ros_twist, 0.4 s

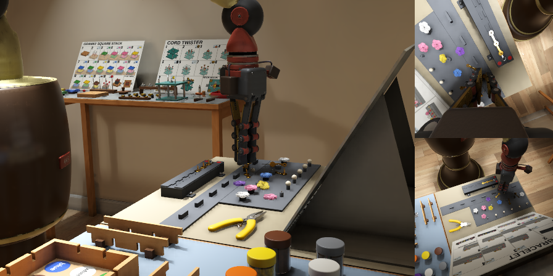R 616 -74 43, -1 0 -100, -69 73 0, 10. Camera 636 -1063 287, -9 97 -21, 100 9 -2

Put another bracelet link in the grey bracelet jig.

twist: {linear: {x: 0.000, y: 0.001, z: -0.017}, angular: {x: 0.00, y: 0.00, z: 0.00}}
gripper: {position: 0.010}
